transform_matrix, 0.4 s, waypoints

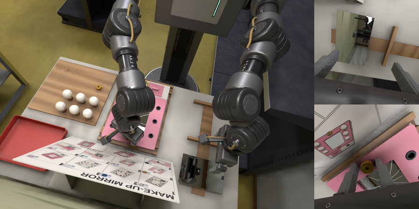R 677 -164 45, 0 0 -100, -45 -89 0, 36. L 698 147 146, 0 -1 -100, -100 9 0, 110. Base. Camera 899 -81 767, -48 0 -88, -18 98 10
right matrix: 0.892 -0.453 -0.003 0.677 -0.453 -0.892 -0.003 -0.164 -0.001 0.004 -1.000 0.045; gripper: 0.036
left matrix: -0.088 -0.996 0.001 0.698 -0.996 0.088 -0.006 0.147 0.006 -0.001 -1.000 0.146; gripper: 0.110
base: 0.000 0.000 0.000

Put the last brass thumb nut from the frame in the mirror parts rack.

right matrix: 0.847 -0.531 -0.001 0.676 -0.531 -0.847 -0.002 -0.164 0.001 0.002 -1.000 0.045
